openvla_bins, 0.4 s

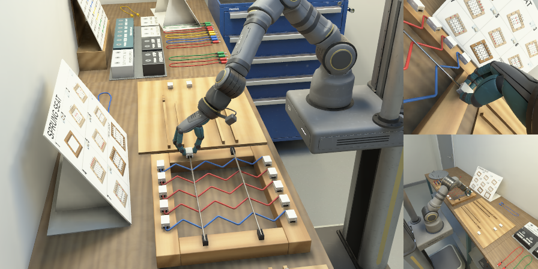R -34 42 1280, -2 86 51, -99 5 -13, 15, tips 13 26 104, 20 54 105, 5 53 105. Base. Camera 743, -2 -86 -51

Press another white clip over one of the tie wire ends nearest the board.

123 96 149 128 128 128 70 128 125 128 128 132 128 128 132 128 128 128 128
